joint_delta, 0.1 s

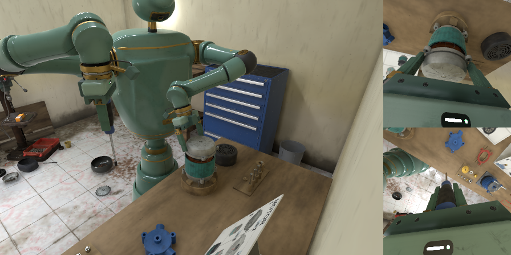R joints 119 63 -96 105 150 -127 28, 425 -332 413, 0 0 -100, 87 -49 0, 29. L joints 97 4 -112 118 98 -103 -12, 346 3 197, 36 11 -93, -29 96 0, 105. Torso joints 408. Base. Camera 971 -457 676, -72 52 -47, 58 82 1

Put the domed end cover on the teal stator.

R500500500500500500500490 L496498496497494501502480 B500500500
